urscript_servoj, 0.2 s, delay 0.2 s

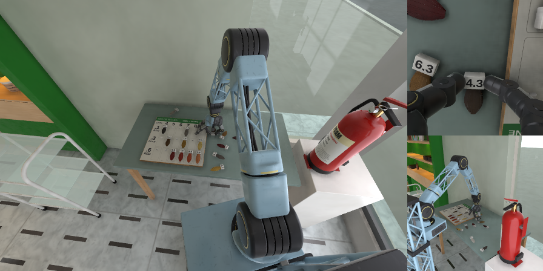R joints 6 51 3 103 -5 27 -67, 719 -47 25, 0 0 -100, 39 92 0, 22, tips 0 -25 175, 30 115 165, 0 21 177, -30 115 165. Torso joints 570. Camera 14 186 915, 61 -14 -78, -23 -97 0
servoj([0.1037, 0.8836, 0.0438, 1.7900, -0.0816, 0.4687, -1.1739])
rq_move(218)
set_thumb([0.000, -0.025, 0.175])
set_index([0.030, 0.115, 0.165])
set_middle([0.000, 0.021, 0.177])
set_ring([-0.030, 0.115, 0.165])
set_torso([0.570])

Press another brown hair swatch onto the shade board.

servoj([0.0530, 0.8248, 0.0122, 1.8005, -0.0252, 0.5153, -1.0436])
rq_move(242)
set_thumb([0.000, -0.012, 0.171])
set_index([0.030, 0.102, 0.173])
set_middle([0.000, 0.000, 0.169])
set_ring([-0.030, 0.102, 0.173])
